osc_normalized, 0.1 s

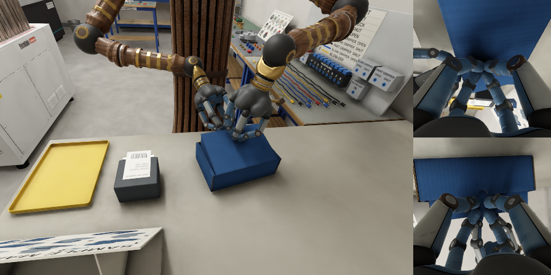R 636 30 110, 77 39 -50, 8 73 68, 18, tips 0 -19 179, 18 0 179, 0 18 178, -18 -1 178. L 701 52 129, 5 -27 -96, 52 83 -21, 7, tips 0 17 176, 12 5 174, 5 -9 174, -7 2 175. Base. Camera 1204 -123 549, -76 12 -64, 10 99 6

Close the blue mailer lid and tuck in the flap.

[-0.053, -0.027, 0.034, -0.019, -0.003, 0.000, 0.52, 0.000, -0.035, 0.000, 0.037, 0.000, -0.001, 0.000, 0.037, -0.001, -0.055, 0.000, -0.012, -0.022, -0.010, -0.045, 0.011, -0.038, 0.019, 1.00, 0.000, 0.000, 0.000, -0.004, -0.006, 0.001, -0.008, 0.009, 0.002, 0.006, -0.003, 0.000, 0.000, 0.000, 0.000]
